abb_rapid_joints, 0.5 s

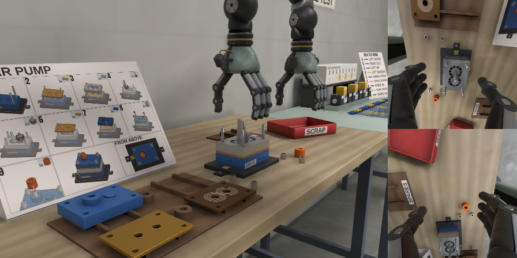R joints 91 48 -117 119 -66 -12 -21, 414 -236 142, 0 1 -100, -100 1 0, 103, tips 0 -61 145, 23 59 147, 0 59 147, -23 59 147. L joints 91 17 -112 107 -68 -6 -2, 434 46 155, 0 -1 -100, 100 -1 0, 103, tips 0 61 145, 23 -59 147, 0 -60 147, -23 -60 147. Torso joints 926. Base. Camera -32 738 287, 65 -73 -21, -75 -66 -1
T_ROB_R: MoveAbsJ [91.0,48.4,-117.2,119.1,-65.9,-12.0,-21.4], vmax, fine, tool0;
T_ROB_R: g_MoveTo 102.8;
T_ROB_R: Set_thumb [0.0,-61.2,144.9];
T_ROB_R: Set_index [23.0,59.2,146.8];
T_ROB_R: Set_middle [0.0,59.2,146.8];
T_ROB_R: Set_ring [-23.0,59.4,146.8];
T_ROB_L: MoveAbsJ [90.7,17.1,-112.5,107.1,-68.0,-6.0,-1.8], vmax, fine, tool0;
T_ROB_L: g_MoveTo 102.9;
T_ROB_L: Set_thumb [0.0,61.1,144.9];
T_ROB_L: Set_index [23.0,-59.5,146.7];
T_ROB_L: Set_middle [0.0,-59.6,147.0];
T_ROB_L: Set_ring [-23.0,-59.5,147.0];
Set_torso [925.6];
Set_base [0.0,0.0,0.0];

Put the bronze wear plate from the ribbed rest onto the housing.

T_ROB_R: g_MoveTo 103.5;
T_ROB_R: Set_thumb [0.0,-61.7,144.8];
T_ROB_R: Set_index [23.0,59.0,146.7];
T_ROB_R: Set_middle [0.0,59.1,146.7];
T_ROB_R: Set_ring [-23.0,59.2,146.7];
T_ROB_L: MoveAbsJ [93.5,36.5,-117.6,120.7,-65.9,-10.3,-9.2], vmax, fine, tool0;
T_ROB_L: g_MoveTo 103.9;
T_ROB_L: Set_thumb [0.0,61.4,144.9];
T_ROB_L: Set_index [23.0,-59.9,146.6];
T_ROB_L: Set_middle [0.0,-60.0,147.0];
T_ROB_L: Set_ring [-23.0,-59.9,147.0];
